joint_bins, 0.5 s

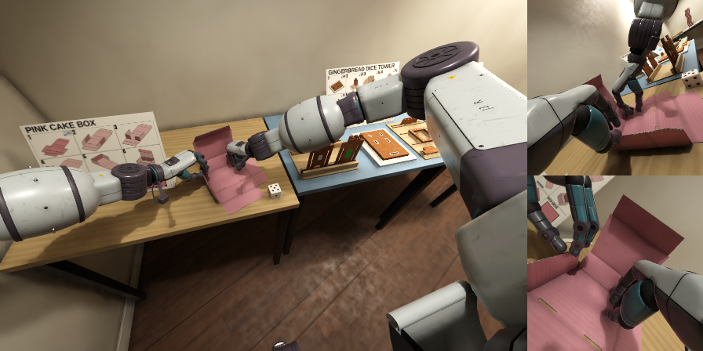R joints 106 39 -123 102 23 -34 85, 745 -95 25, 16 7 -99, 90 39 17, 8, tips 22 45 153, 30 73 154, 6 73 155. L joints 97 49 -112 106 -11 -9 91, 698 51 78, 29 -36 -89, -56 69 -46, 6, tips 23 -49 151, 30 -75 154, 6 -76 155. Torso joints 530. Base. Camera 147 -25 642, 62 -20 -76, -31 -95 0

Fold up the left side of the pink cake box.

128 128 128 128 128 128 128 35 128 127 128 128 128 128 128 128 128 128 128 128 128 128 128 128 27 127 134 130 128 128 128 128 128 128 128 128 128 128
